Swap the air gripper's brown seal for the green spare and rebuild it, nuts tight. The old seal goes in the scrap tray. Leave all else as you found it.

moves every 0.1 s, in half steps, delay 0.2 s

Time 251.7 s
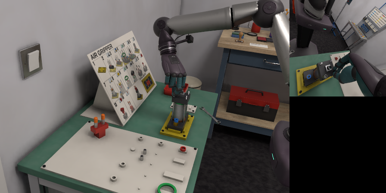C527 R536613473499600499541499409005t518536624i524556625m506555625r490543556l478542551e605540479

R502500500i500502500
Rt499499500i500501500m500502500r500500503l500499503
Rt498500500i500501500m500502500r500499503
Ri500502500r500498507l501498506
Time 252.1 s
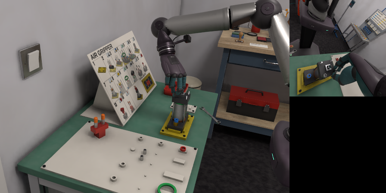C527 R536613473500600500543500410012t518532624i524559625m506559625r490543556l478541551e604540479

Rt498500500r500499504l500499503
Rr500500504
Rr500500502l500500502
Rr500500502
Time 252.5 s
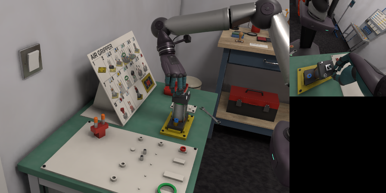C527 R536613473500600500543500410014t515532624i524561625m506561625r490541563l478539557e604540479

Rr500500502
R502498500500502500500r500500502l500500502
R502490500500516502500
R504482501502536502500r500499501
R506476501502570502500l501500501
R506474499500604500500
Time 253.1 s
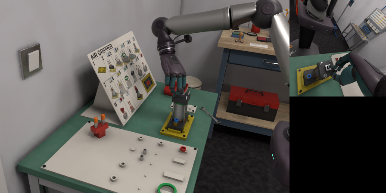C527 R536612473500600500536500407014t515532624i524561625m506561625r490541566l478539559e605539478

R504478499498630500500
R502486498498644502500
R502492500498650502500
R504496501500652502500
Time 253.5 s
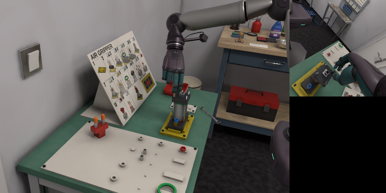C527 R536609472500600501475501403014t515532624i524561625m506561625r490540566l479539560e618529472

R504498502500650502500
R504500501500646502500
R504500501500634502500
R504498501499618504500
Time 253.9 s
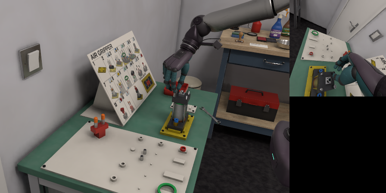C527 R536609472501600500412501452014t515532624i524561625m506561625r490540566l479539560e630519454

R504498501499604504500
R504496501502590502500
R502496498502580502500e511492447
R500496498502574502500
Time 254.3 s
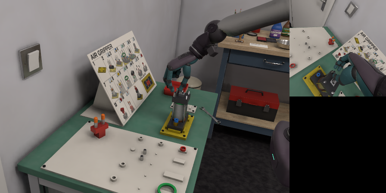C527 R537609473501600500401501511014t515532624i524561625m506561625r490540566l479539560e635516440

R498498498500572502500
R498502500500572502500e491500475
R500506500500574502500
R500508500502576502500e473504476
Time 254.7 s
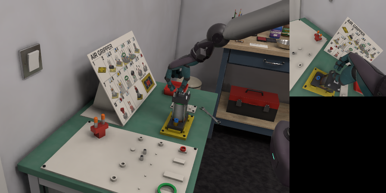C527 R537609472501600499413501549014t515532624i524561625m506561625r490540566l479539560e635515434

R500512502502580502500
R500518502504580502500
R500518502504568501500
R500512502502544500500
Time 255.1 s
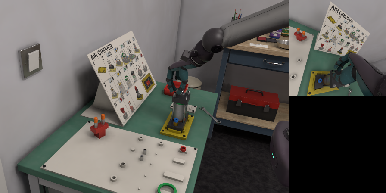C527 R537611472500600499440501580014t515532624i524561625m506561625r490540566l479539560e630516431

Rt500505500i500495500m500496500
hold
Rt500505500i500495500m500495500
Rt500505500i500495500m500495500
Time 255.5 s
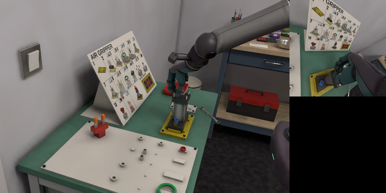C527 R536613472500600500457500590008t515535625i524558626m506558625r490540566l479539560e626516430

Rt499500500i500495500m500495500
Rt500502500m500499500
Rt500507498i499498499m500498499
Rt501512496i499497498m500497497r500500497l500500498
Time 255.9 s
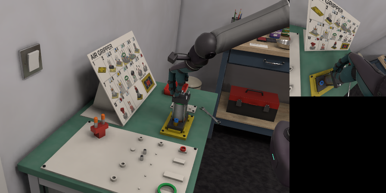C527 R536613472500600500457500590004t515536625i524554626m506555626r490540566l479539560e625516430

Rt501512496m500496497
Rt500509497m500496498r500500497l501500497
R502498500500490502500r500500497l501500497
R502498500500468500500r500500497
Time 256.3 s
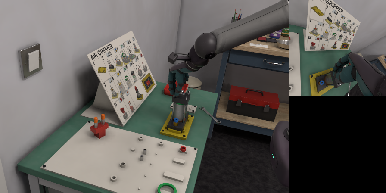C527 R537613472500600500457500590002t516538624i524554625m506556625r490540563l479539557e625516430

R502498502500450500500r500500497l500500498
R502498502500442500500r500500497l500500498
R502498502500442502500
R502498502500444502500t501508497r500501498l500501498
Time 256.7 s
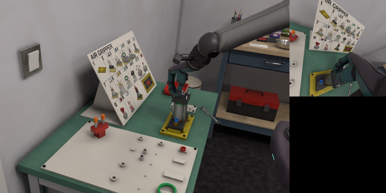C527 R537613472500600500439500579002t515538624i524554625m507556625r490540560l479539554e629516431

R502498500502444502500t501509497r500501498l500501498
R502498500502444502500
R502498502502444500500m499495498r499501499l500501499
R500498502500444500500i498496498r499501499l500501499
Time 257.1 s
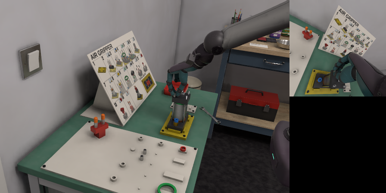C527 R537613472500600500417500556002t515538624i524554625m507556625r491541557l479540552e632515433

R500498502500444500500
R500498502500444502500t502509497r500501499
R500498502502442502500t502510496r500502499
R500498502502442502500t501511496i499495498
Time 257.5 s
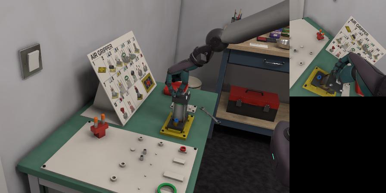C527 R537613472501600500404501529001t515538624i523555625m506554625r490542556l478541551e632515436

R500498502500442502500
R500498502500440502500
R500496502500432502500
R500498500500424502500
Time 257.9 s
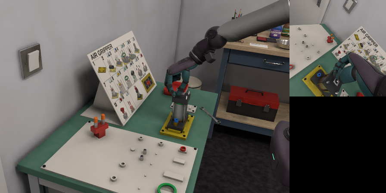C527 R537613473500600500400500498001t516538624i523554625m506554625r490543556l478542551e630516440

R500498500500410500500
R500498500500394500500
R500498500500378500500
R500498500500364500500
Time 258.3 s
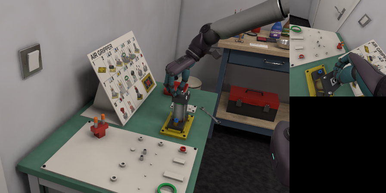C527 R536613473500600501411500454001t516538624i523554625m506554625r490543556l478542551e625518449

R500498500498356500500
R500498500498352498500t498511497
R500498500500350498500t495511497
R500498500500348498500
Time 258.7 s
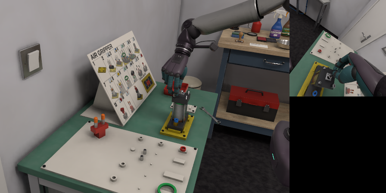C527 R536613473499600501467500405001t518538624i523554625m506553624r490543556l478542551e614526463

R500500498500374498500t498505498i500497499m500499499
R500500498500418498500t501500500i499500500m500499500
Rt502497500i500502500m500502500
Rt501495500i500504500m500504500
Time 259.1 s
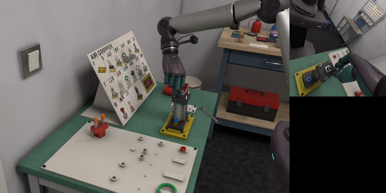C527 R536613473498600500536500407002t517538625i524555625m506554625r490543556l478542551e602535470

Ri500504500m500505500
Ri500503500
Rm500503500r500499501l500500501
Rt498499500i500501500m500502500r500498504
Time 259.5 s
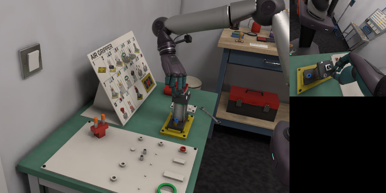C527 R536613473499600500543500410011t518533625i524559625m506558625r490543556l478542551e601536470

Ri500501500m500502500r500499503l501498505
Rt497499500m501502501r500499506l500499503
Rl501497504
Rr500500502l501498503
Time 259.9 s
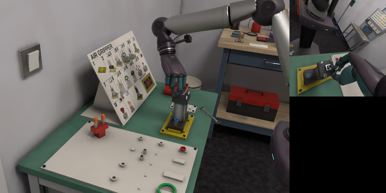C527 R536613473499600500543500410013t516533625i524561625m506561625r490541560l479540555e601536470

Rr500500502
Rr500500502l500500502
hold
R502492500500508498500r500500502
R504484501500526498500l500501501
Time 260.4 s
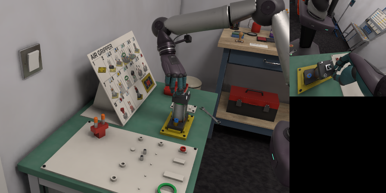C527 R536613473499600500543500410014t515532625i524561625m507561626r490541564l479538558e601536470

R504476501500558498500r500499501
R506474501500594500500r500499501
R504476501500624500500
R504484501500640500500
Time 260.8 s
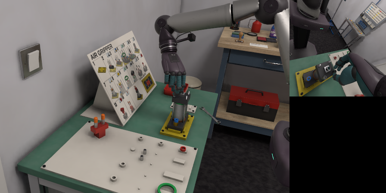C527 R536610473500600501518500402014t515532625i524561625m507561626r490540566l478539559e605532468

R504490501500648502500
R504496501500652502500
R504498501500652502500
R504498501500648502500
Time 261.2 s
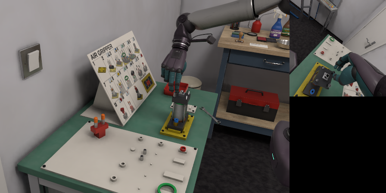C527 R536608473501600501444501417014t515532625i524561625m507561626r490540566l478539559e619522458

R504498501502638502500
R504498501502624502500
R504498499502612502500
R504496499501598504500e532490438
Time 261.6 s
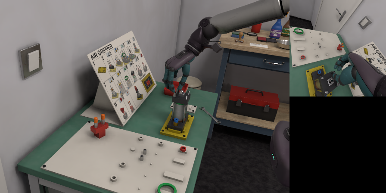C527 R537609473502600500402502480014t515532625i524561625m507561626r490540566l478539559e630516442

R502496498501586504500
R500496498501576504500
R498498498502572502500e504498470
R498502498502572502500
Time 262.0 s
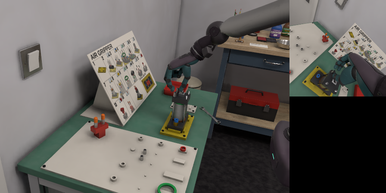C527 R537609472501600499405501531014t515532625i524561625m507561626r490540566l478539559e634515434

R498504498502574500500e481502471
R500508500502576500500
R500512502504576502500
R499518504504580502500
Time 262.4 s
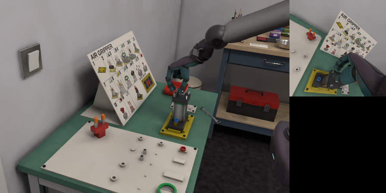C527 R537610472501600499424502565014t515532625i524561625m507561626r490540566l478539559e632515430

R500518502504570502500
R500512502502548500500
Rt500505500i500496500m500494500
hold
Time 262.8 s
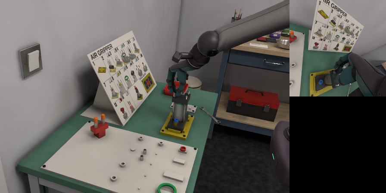C527 R536613472500600500453500588014t515532625i524561625m507561626r490540566l478539559e625516427

Rt500506500i500496500m500494500
Rt500505500i500495500m500499499
Rt500500499
Rt500500499i500495500
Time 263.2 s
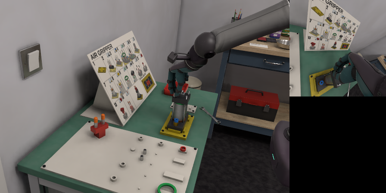C527 R536613472501600500457500590005t515536625i524556625m507557626r490540566l478539559e624516426

Rt500505498i499499499m500497499
Rt500510498i499498499m499495499r500500498l501500499
Rt501513497i499497498m499494498r500500497l501500497
Ri499496498
R502500502500490500500i499495498r500500497
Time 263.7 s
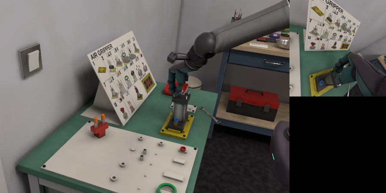C527 R536613472501600500457500590003t516538624i524555625m506556626r490540565l479539559e624517426

R502500502500470500500m500494497r500500497l501500498
R502498502500452502500t500511496l501501498
R504498502500442502500t500512496r500500497l500500498
R502498502500442502500m500495498r500500497l500500498
